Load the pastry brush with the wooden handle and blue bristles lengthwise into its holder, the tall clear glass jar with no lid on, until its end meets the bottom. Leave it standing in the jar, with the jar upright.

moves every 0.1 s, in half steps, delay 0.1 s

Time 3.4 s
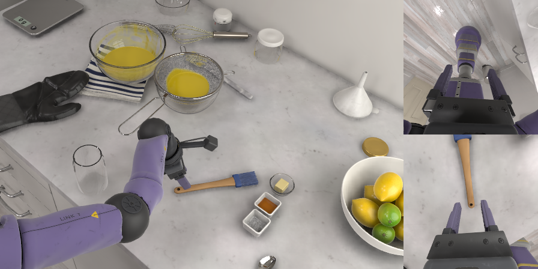C548 R502725412536593508522500403035e475672353 L383673382500600500600500508068e333650376

R505540496
R503528498
R500516497
hold
R496498495
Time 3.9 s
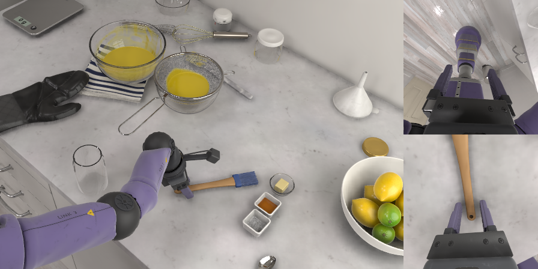C548 R504735412537593508522500402033e471676356 L383673382500600500600500508068e333650376

hold
hold
R496498495500500500466
hold
hold
hold
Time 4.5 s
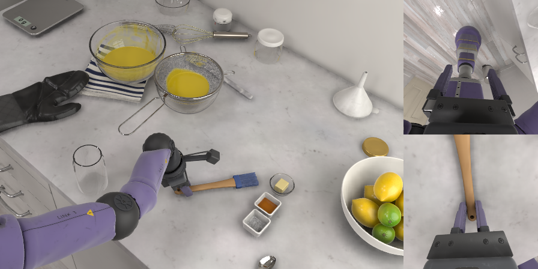C548 R504736412537593508522500402016e471676356 L383673382500600500600500508068e333650376

hold
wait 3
R493484488
R488466477501502502500
R475436461502504509500
R462408453502508516500e547444449
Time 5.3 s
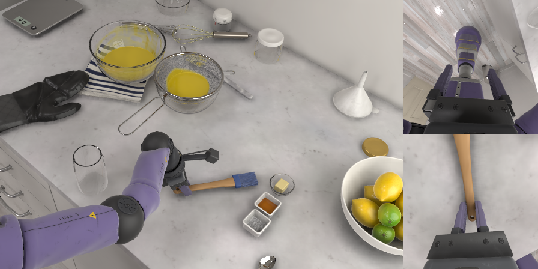C548 R503732411536593508521500402016e474675352 L383673382500600500600500508068e333650376

R452392456503512528500
R445386467503514538500
R440384473503516540500
R436384475504516542500
R431386482505518544500
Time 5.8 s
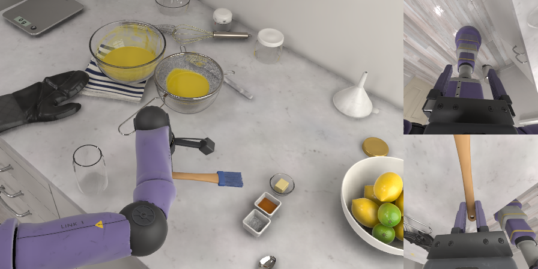C548 R490704401512599509509508401016e484658340 L383673382500600500600500508068e333650376

R427388490507518545500
R420392497506518548500
R414396505506520551500
R408402514508520554500e488504537
R404410522508522557500e489498531
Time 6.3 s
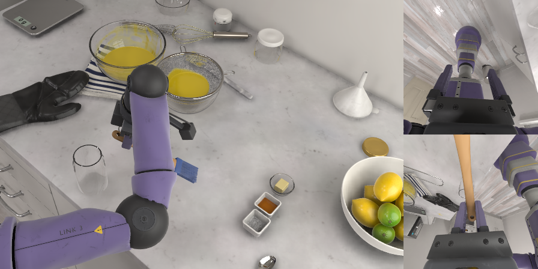C548 R470674400471594516486512402016e484655342 L383673382500600500600500508068e333650376

R406424531509524558500e489506531
R413442543509524558500
R424464552511522557500
R438484554509520551500
R460500543505514534500
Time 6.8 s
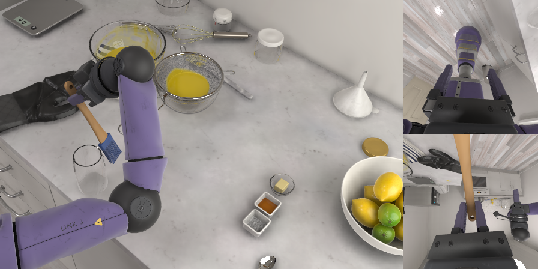C548 R446656411432566532461504408016e481657349 L383673382500600500600500508068e333650376

R476508528503508518500
R488508514
R492504503
R496500498
hold
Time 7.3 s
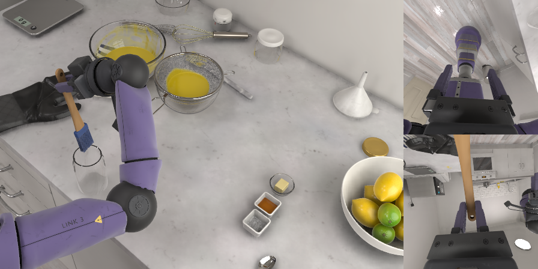C548 R440658418425553538454499411016e479661352 L383673382500600500600500508068e333650376

hold
R496518495
R495538494503500500500
R498558494
R501574494
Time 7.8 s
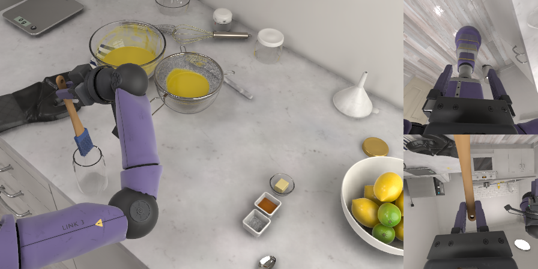C548 R440666418424552539454500411016e481664348 L383673382500600500600500508068e333650376

R501582494
R500584493
R498574494
R498562494
R496544495
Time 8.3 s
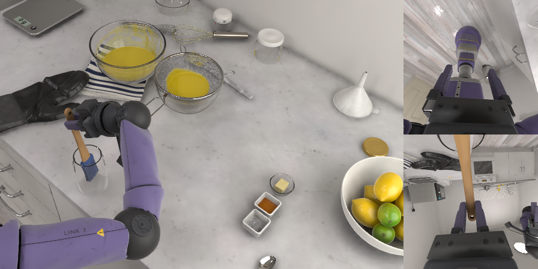C548 R440686418424552539454500411016e481669343 L383673382500600500600500508068e333650376

R496524495
R499510496
hold
hold
R496498495
hold
